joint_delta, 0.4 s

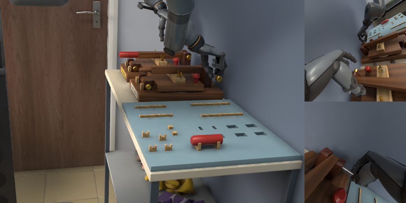R joints 69 42 -105 87 14 -57 117, 666 -113 905, 23 -4 -97, 95 -19 24, 4, tips 16 36 123, 24 56 125, 6 57 124, -14 43 56. L joints 51 59 -53 73 119 -52 -63, 652 235 978, 8 -19 -98, -38 90 -21, 56, tips 17 3 124, 28 -95 125, 6 -44 75, -13 -41 66. Torso joints 766. Base. Camera -91 -1167 1246, 41 85 -34, 91 -41 6

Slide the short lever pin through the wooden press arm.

R500484505489507493496496t505527488i499483493m500489495r500500500 L500500500500500500500501t501499500i500499500m500500500r500500500
